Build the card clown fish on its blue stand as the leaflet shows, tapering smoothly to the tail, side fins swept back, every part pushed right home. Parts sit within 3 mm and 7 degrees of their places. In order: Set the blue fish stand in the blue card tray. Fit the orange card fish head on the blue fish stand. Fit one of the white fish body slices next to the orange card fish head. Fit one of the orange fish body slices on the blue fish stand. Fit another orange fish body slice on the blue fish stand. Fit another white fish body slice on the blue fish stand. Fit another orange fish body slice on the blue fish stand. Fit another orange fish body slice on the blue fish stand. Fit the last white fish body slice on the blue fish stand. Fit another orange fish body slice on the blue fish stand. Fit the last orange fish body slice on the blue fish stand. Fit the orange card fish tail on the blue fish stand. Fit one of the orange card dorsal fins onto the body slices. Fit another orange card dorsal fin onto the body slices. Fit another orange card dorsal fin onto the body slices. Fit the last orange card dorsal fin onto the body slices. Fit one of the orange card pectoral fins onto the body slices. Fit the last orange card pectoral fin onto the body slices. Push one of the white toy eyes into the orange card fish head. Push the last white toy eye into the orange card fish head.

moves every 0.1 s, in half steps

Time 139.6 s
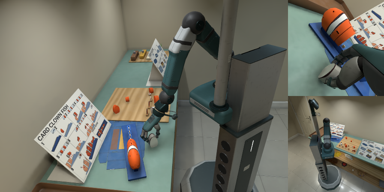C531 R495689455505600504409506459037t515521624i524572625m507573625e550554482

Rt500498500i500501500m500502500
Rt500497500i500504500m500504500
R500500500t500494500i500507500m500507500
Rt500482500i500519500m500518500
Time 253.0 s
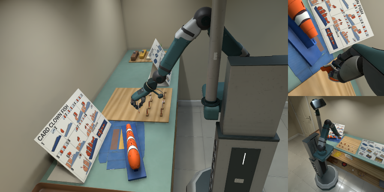C531 R476672503487596526402492480000t515540624i524553625m507553626e564553495

B447500499
B455500499
B464500500
B474500500
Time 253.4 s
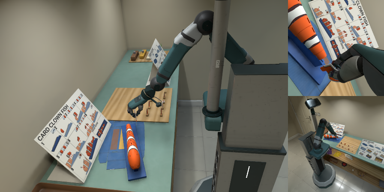C531 R473672485487596526402492480000t515540624i524553625m507553626e561553475

B486500500
hold
hold
hold
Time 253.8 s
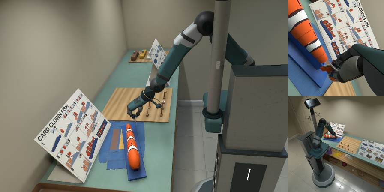C531 R473672483487596526402492480000t515540624i524553625m507553626e560553471

hold
R496482500
R487468503
R460472504
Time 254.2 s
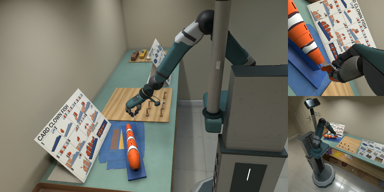C531 R470668483487596526402492480000t515540624i524553625m507553626e562552471

R436492506502498501500
R448524505
R474548503
R494548499
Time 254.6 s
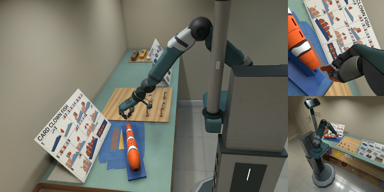C531 R461674484487595527402493479000t515540624i524553625m507553626e555558472

R501538498
R501520498
R500506500
hold
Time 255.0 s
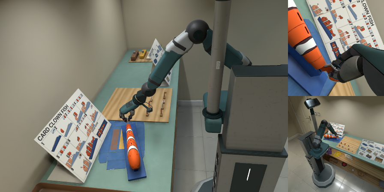C531 R461678484486595527403492479000t515540624i524553625m507553626e552561472

hold
hold
R501504498
R501510498502498501500
R500512500i499495498m499493496
